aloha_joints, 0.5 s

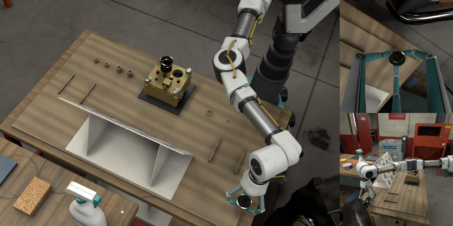R joints 85 32 -68 55 73 -98 50, 758 -347 58, 0 0 -100, 87 -49 0, 38, tips 0 -25 198, 25 14 199, -20 11 198. Torso joints 280. Base. Camera 1198 -698 1250, -55 10 -83, 7 100 7
[1.479, 0.552, -1.194, 0.968, 1.271, -1.705, 0.879, 0.22, 0.000, -0.025, 0.198, 0.025, 0.014, 0.199, -0.020, 0.011, 0.198, 0.280, 0.000, 0.000, 0.000]

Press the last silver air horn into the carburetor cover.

[1.419, 0.886, -1.116, 1.507, 1.390, -1.818, 0.968, 0.13, 0.000, -0.011, 0.195, 0.003, 0.001, 0.192, -0.001, 0.002, 0.192, 0.281, 0.000, 0.000, 0.000]
